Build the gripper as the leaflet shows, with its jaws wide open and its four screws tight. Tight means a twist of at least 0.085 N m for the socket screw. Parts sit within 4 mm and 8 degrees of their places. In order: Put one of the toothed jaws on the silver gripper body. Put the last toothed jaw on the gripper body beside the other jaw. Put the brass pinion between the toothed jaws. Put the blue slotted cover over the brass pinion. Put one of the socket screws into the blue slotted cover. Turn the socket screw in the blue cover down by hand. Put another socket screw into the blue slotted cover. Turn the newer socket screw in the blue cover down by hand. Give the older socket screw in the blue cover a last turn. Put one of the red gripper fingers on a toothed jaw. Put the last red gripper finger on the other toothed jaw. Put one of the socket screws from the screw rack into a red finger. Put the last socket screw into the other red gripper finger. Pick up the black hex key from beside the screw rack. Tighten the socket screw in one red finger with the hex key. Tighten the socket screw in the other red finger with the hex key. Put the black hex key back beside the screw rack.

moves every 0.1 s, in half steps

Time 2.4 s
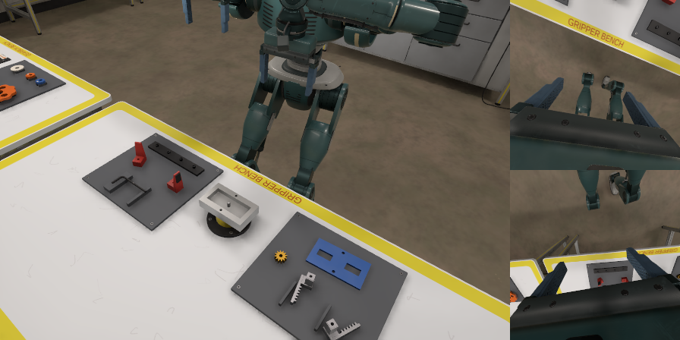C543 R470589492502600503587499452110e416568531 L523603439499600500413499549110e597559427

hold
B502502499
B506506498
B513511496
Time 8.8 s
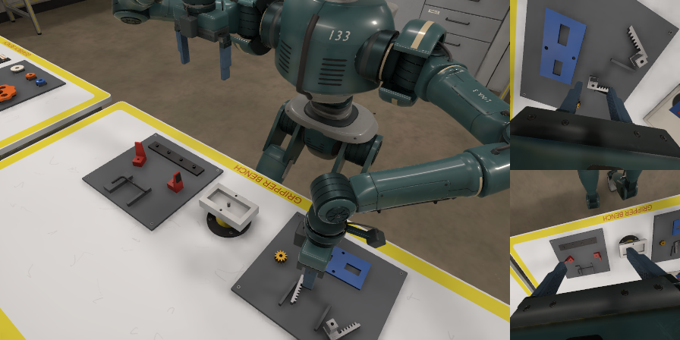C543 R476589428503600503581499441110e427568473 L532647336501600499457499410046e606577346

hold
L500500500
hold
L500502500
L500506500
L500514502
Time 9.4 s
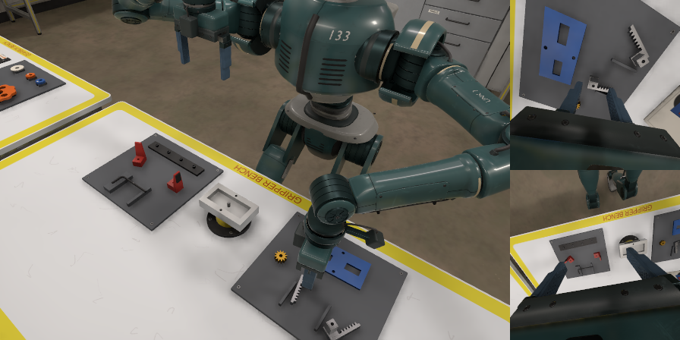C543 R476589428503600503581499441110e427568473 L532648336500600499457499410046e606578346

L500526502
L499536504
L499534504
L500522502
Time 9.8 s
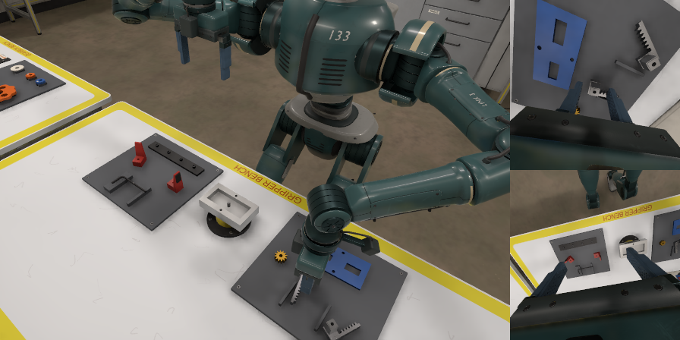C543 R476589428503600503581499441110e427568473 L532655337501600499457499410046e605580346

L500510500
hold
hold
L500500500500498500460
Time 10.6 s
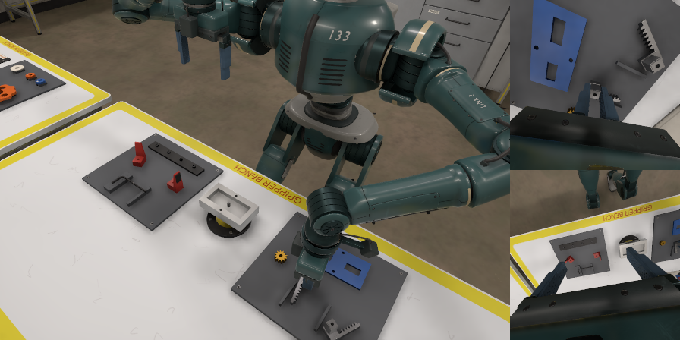C543 R476589428503600503581499441110e427568473 L532656337501600499457499410016e605581346

hold
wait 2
L500492500
L502480500e502486500
L500464500500502500500
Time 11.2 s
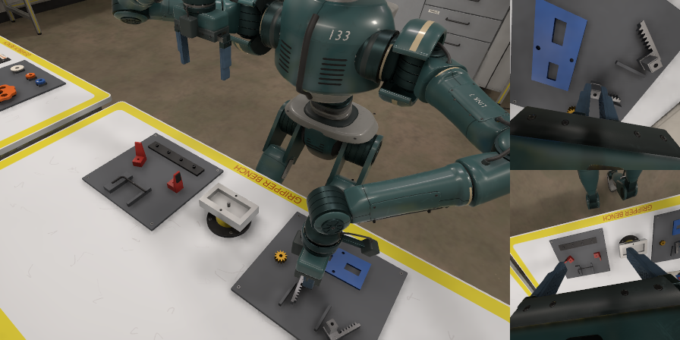C543 R476589428503600503581499441110e427567474 L532655337501600499457499410016e605580346

L496456503500504500500
L491454507500510500500
L488456512500516500500
L486464516500522500500
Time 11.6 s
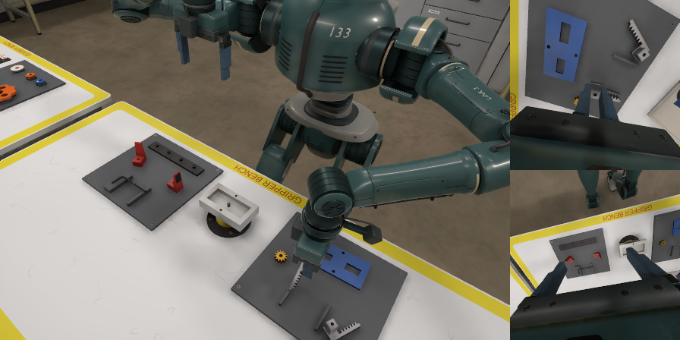C543 R476589428503600503581499441110e427567474 L531645338501600499451499413016e605576346

L485472518500528500500
L481480521500530500500
L479482521500530500500
L481480521500530500500
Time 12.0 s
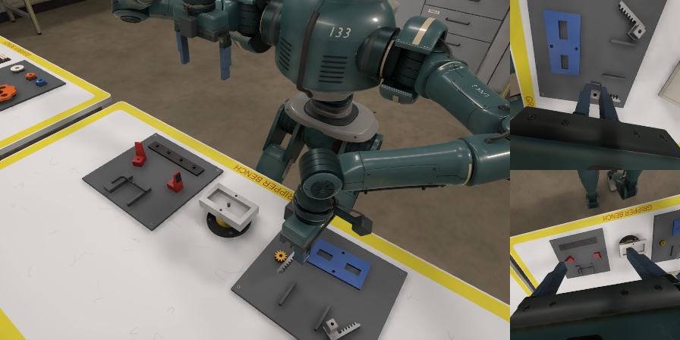C543 R476589428503600503581499441110e427567474 L527640343500600499433499426016e602574345

L483480521500532500500
L481484521500532500500
L477488524500530500500e478488501
L477492524500530500500
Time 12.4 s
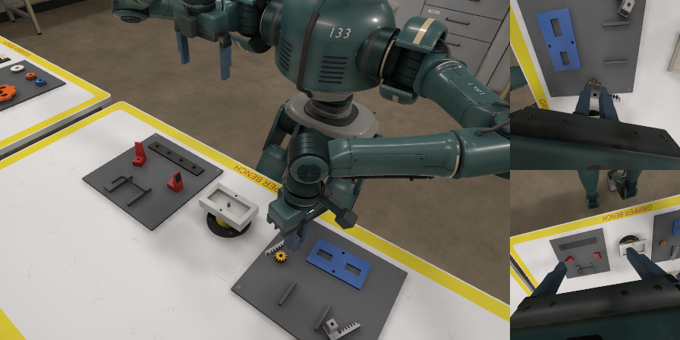C543 R476589428503600503581499441110e427568474 L522637348500600499418499443016e598572345

L479494525500532500500
L479496523500530502500
L479502523500530500500
L479504523500530500500
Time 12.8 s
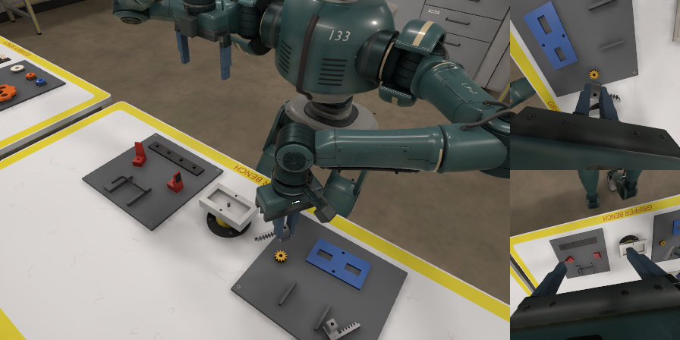C543 R476589428503600503581499441110e427568473 L518636353499600498407499464016e593572345

L477502524500532500500
L477502524502532500500
L477500524502530500500
L475502524500530502500
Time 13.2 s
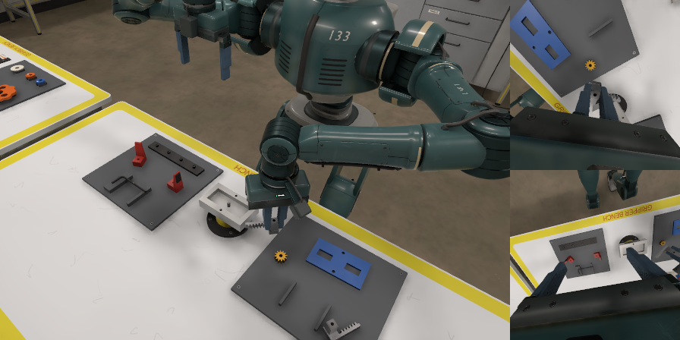C543 R476589428503600503581499441110e427568473 L514637358500600499401500484016e587573346

L476502526500530502500
L478502526500532500500
L477502524500532500500
L477502524500530500500
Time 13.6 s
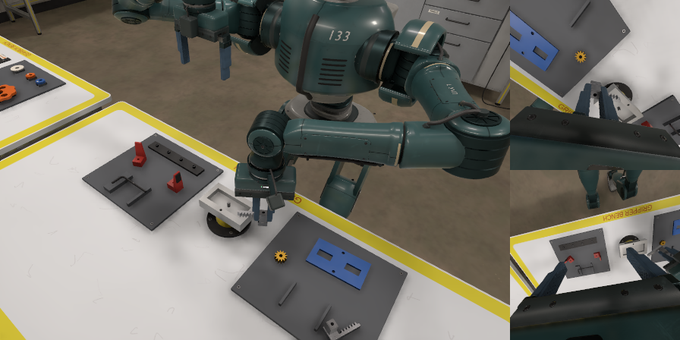C543 R476589428503600503581499441110e427568473 L508637364499600500401499511016e581573346

L479502523500530500500e473494506
L478502526500530500500
L478502526500532500500
L477502524500532500500
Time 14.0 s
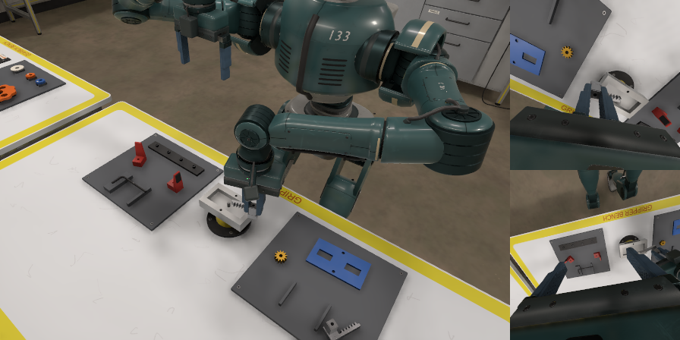C543 R476589428503600503581499441110e427568473 L503638370499600500406499533016e575573347

L477502522500530502500
L479504521500528502500
L481508519500526500500
L485512518500524500500
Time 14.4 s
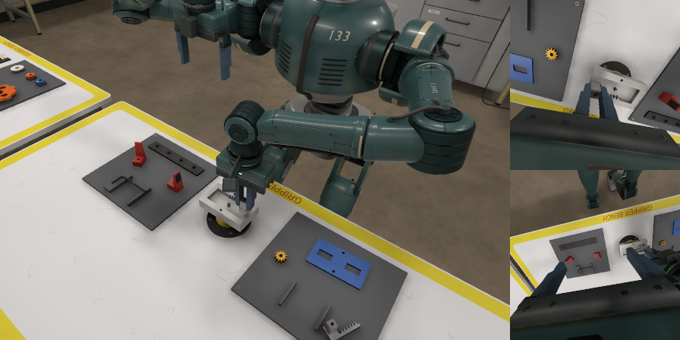C543 R476589428503600503581499441110e427568473 L499639374499600500415499553016e570574349

L490516514500518500500
L495520507
L498520500500502500500
L500512500
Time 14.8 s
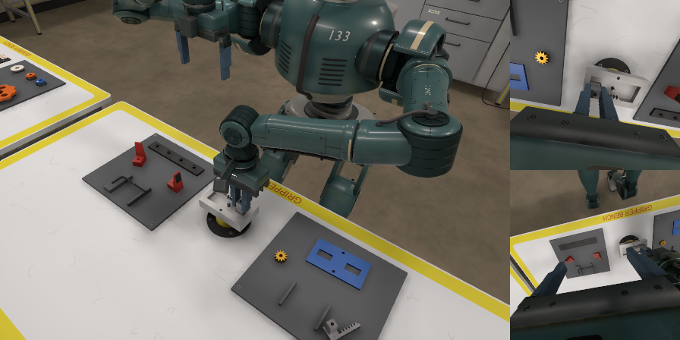C543 R476589428503600503581499441110e427568473 L497643376499600500420499560016e567576349

hold
hold
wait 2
L500500500
L500502502
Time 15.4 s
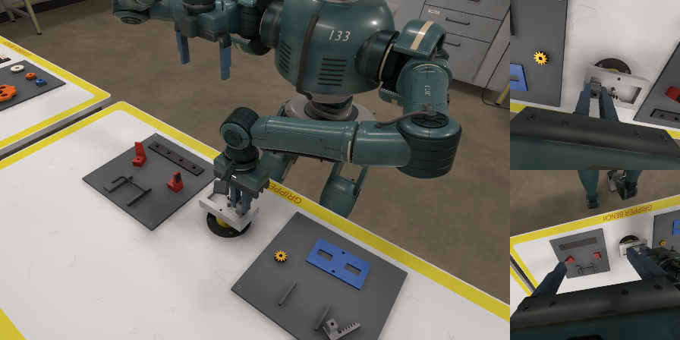C543 R476589428503600503581499441110e427568473 L497644376499600500420499560016e567577349

L500504502
L501504504
hold
hold
L500500500
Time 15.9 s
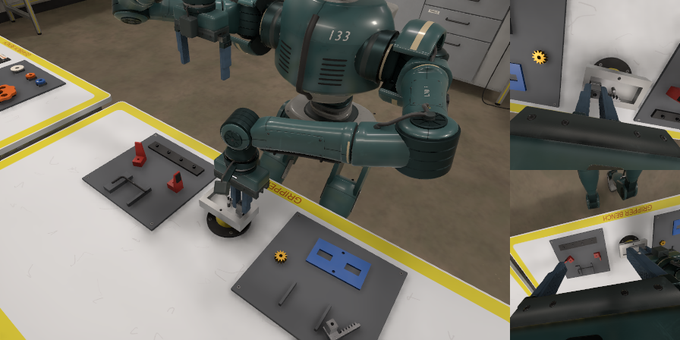C543 R476589428503600503581499441110e427568473 L498644377499600500420499560016e567577350

L500502500
hold
L500502502
L500502500
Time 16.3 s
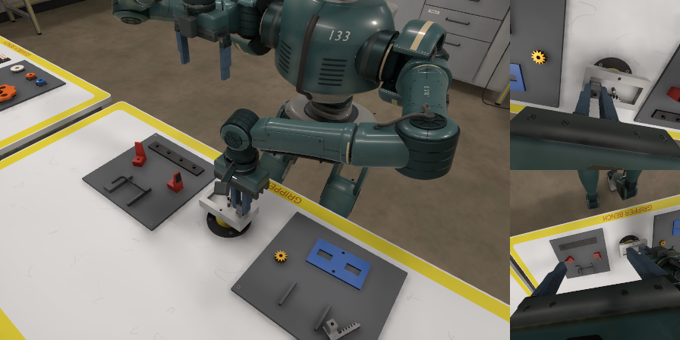C543 R476589428503600503581499441110e427568473 L498645377499600500420499560016e567577350

L500502500
hold
L500500500
L500502500
hold
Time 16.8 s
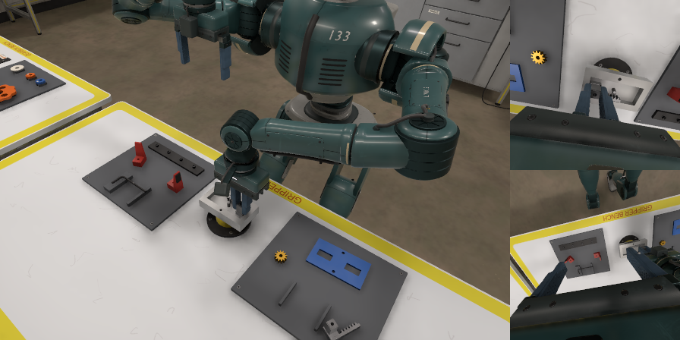C543 R476589428503600503581499441110e427568473 L498645377499600500420499560016e567578350

L500502500
L500500500
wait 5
L502500500
hold
L504498499
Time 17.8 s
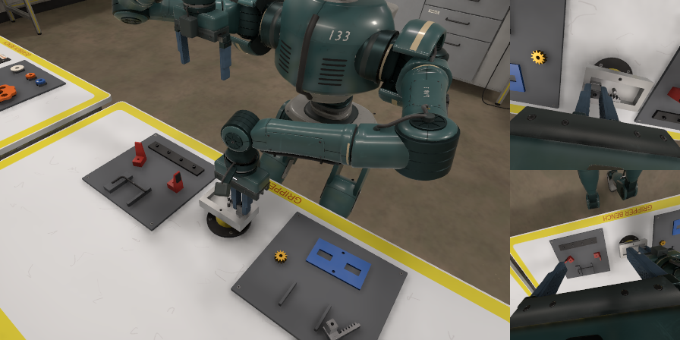C543 R476589428503600503581499441110e427568473 L498645377499600500420499560016e567578349

hold
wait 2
L502500500
L504500499
hold
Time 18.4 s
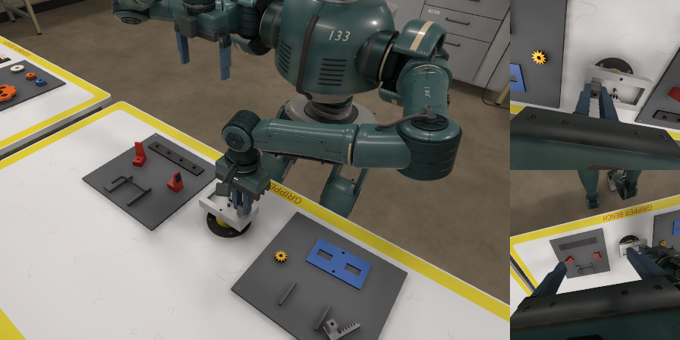C543 R476589428503600503581499441110e427568473 L498645376498600500420499560016e568577349

hold
L500500500500500500500
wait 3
L500500500500500500528
hold
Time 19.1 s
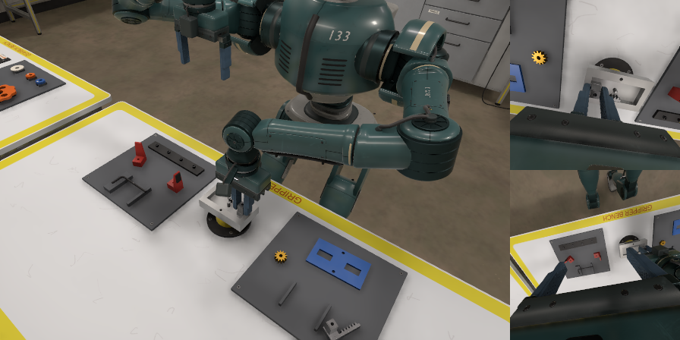C543 R476589428503600503581499441110e427568473 L498645376498600500420498560019e568578349

hold
hold
hold
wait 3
L502490500
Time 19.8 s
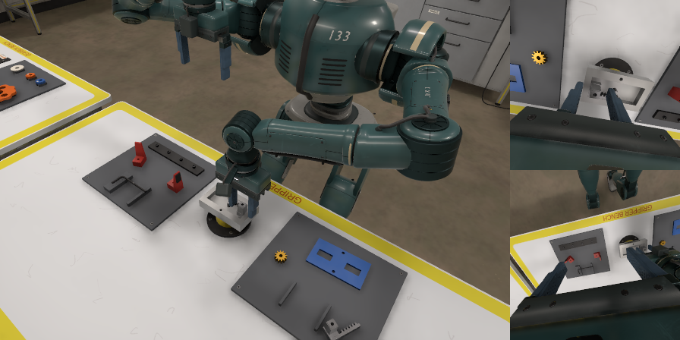C543 R476589428503600503581499441110e427568473 L498645376498600500420498560044e568578349

L504482499500498498500
L506470497500496498500
L505466491500494500500
L511466480500490500500
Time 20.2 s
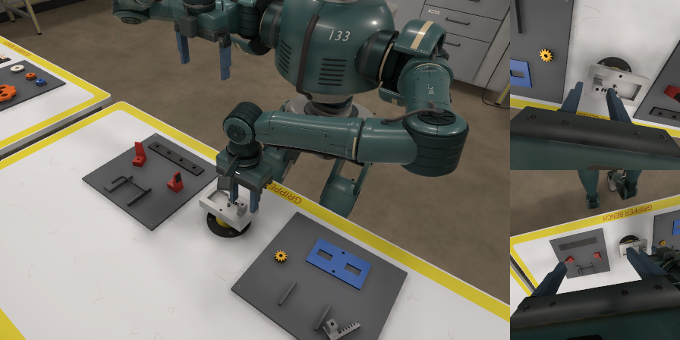C543 R476589428503600503581499441110e427568473 L499640375499600500418499558044e569575349

L518474471500484500500
L526484458500478500500
L535494448500472500500
L538502444500470500500
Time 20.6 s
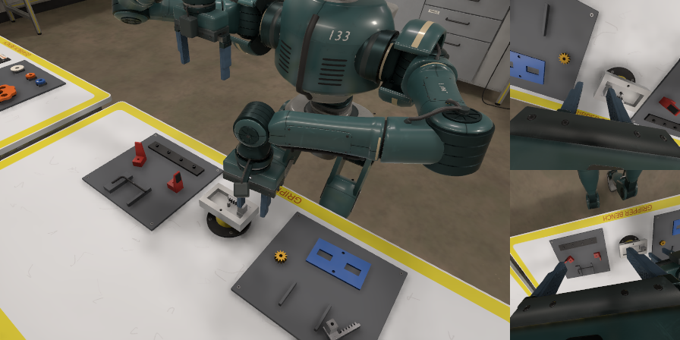C543 R476589428503600503581499441110e427568473 L505636367499600500410499544044e577573347

L538504444500470500500
L540504442500470500500
L540502442500470500500
L538502442500470498500
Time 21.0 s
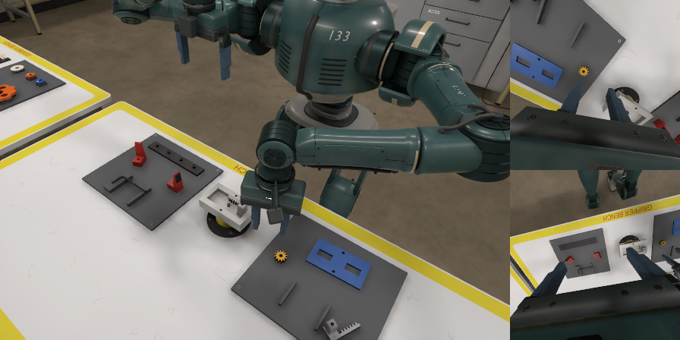C543 R476589428503600503581499441110e427568473 L513637355498600500403498523044e588574345

L536502444500470498500
L535500446500470500500e536494499
L536500446500470500500
L538498444498470500500
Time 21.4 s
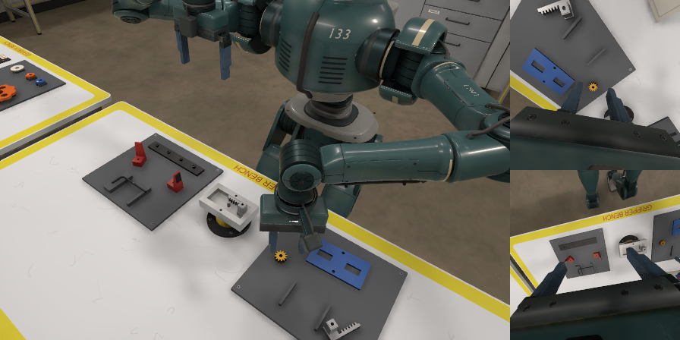C543 R476589428503600502581499441110e427567474 L521637342499600500400499500044e596573345

L540502445500470500500
L538502444500470500500
L536504444500470500500
L536508442500472500500
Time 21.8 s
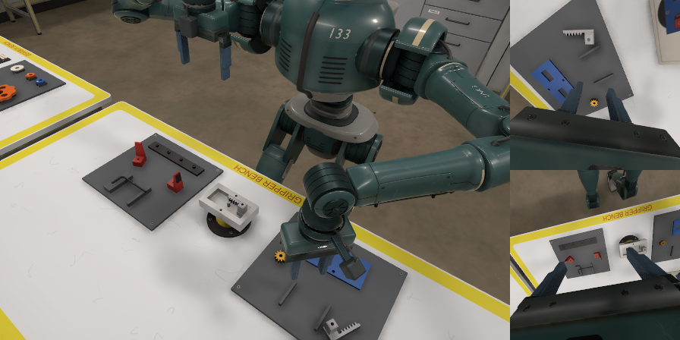C543 R476589428503600503581499441110e427567474 L529637330499600499403499477044e603575346

L536514442500474500500
L534524444498474498500
L531532453498478498500
L527534462500482500500
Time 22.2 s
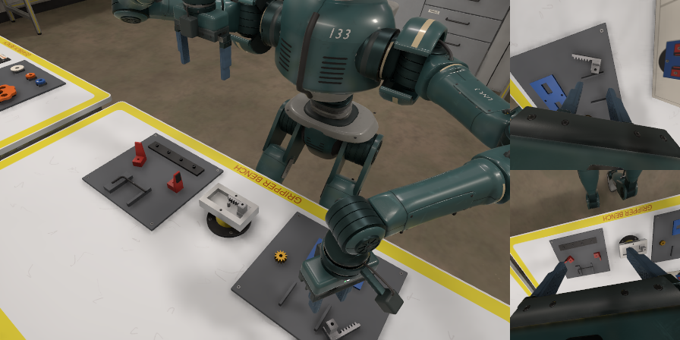C543 R476589428503600503581499441110e427567474 L536642318500600499409499460044e606577346

L524532470500486500500
L514528484
L503522495
L498514500
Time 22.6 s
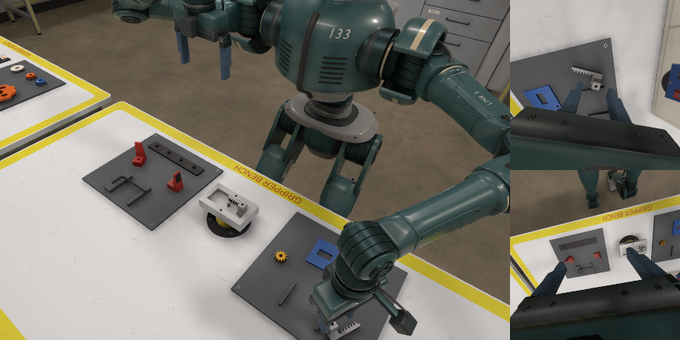C543 R476589428503600503581499441110e427567474 L540648314500600499411499454044e607580346

hold
hold
hold
L498506500
L496516501
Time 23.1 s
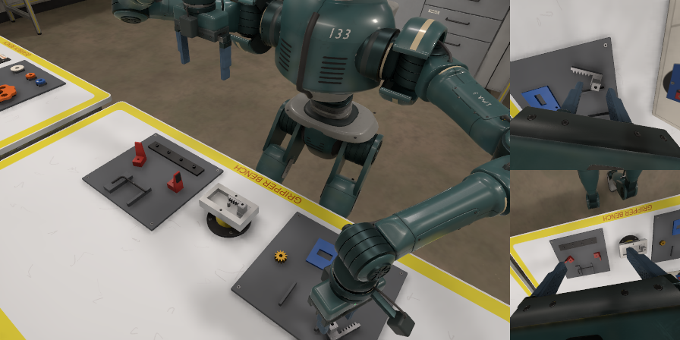C543 R476589428503600503581499441110e427567474 L539649314500600499411499454044e607580346

L496528501500502500500
L498536500
L500530500
L502518500
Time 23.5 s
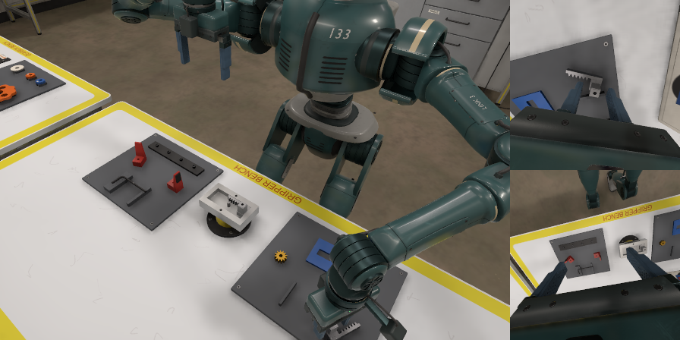C543 R476589428503600503581499441110e427567474 L539655315500600499411500455044e605583346

L500508500
hold
hold
hold
L500500500500502500460
